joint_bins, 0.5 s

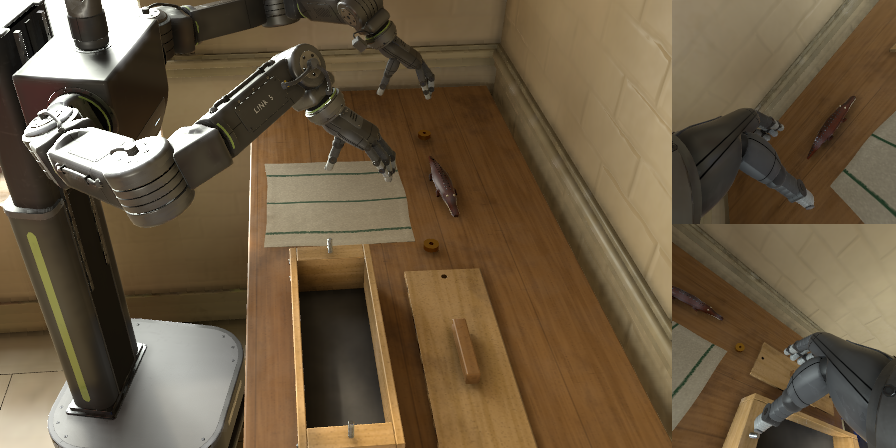R joints 110 44 -91 107 74 -81 64, 549 -147 226, 0 0 -100, 100 0 0, 81, tips 13 -10 103, 18 89 104, 3 89 105, -11 90 102, -24 88 86. L joints 88 47 -73 96 63 -81 47, 607 211 181, 0 0 -100, -100 0 0, 81, tips 13 10 103, 18 -89 104, 3 -90 105, -11 -90 102, -24 -88 86. Torso joints 655. Base. Camera 643 -1136 893, -10 78 -62, 99 13 0

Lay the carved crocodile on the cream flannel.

128 128 127 128 128 129 128 255 128 128 128 128 128 128 128 128 128 128 128 128 128 128 128 133 118 109 117 124 138 141 218 128 120 130 128 134 129 128 133 128 128 135 128 128 131 130 129 128 128 128
